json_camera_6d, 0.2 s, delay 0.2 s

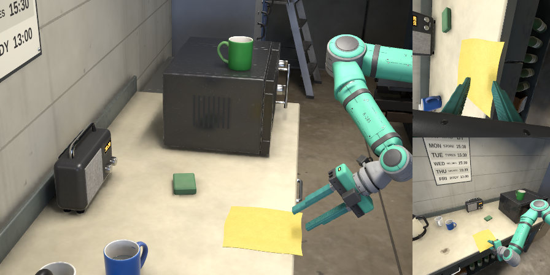R 250 205 1485, -77 52 37, 62 75 24, 48. Camera 852, 2 -91 -42
{"arm": {"position": [0.250, 0.205, 1.485], "rotation": [0.152, -0.412, 0.899, 0.622, 0.746, 0.237], "gripper": 0.048}}

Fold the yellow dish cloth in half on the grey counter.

{"arm": {"position": [0.252, 0.239, 1.500], "rotation": [0.153, -0.412, 0.898, 0.623, 0.746, 0.236], "gripper": 0.048}}
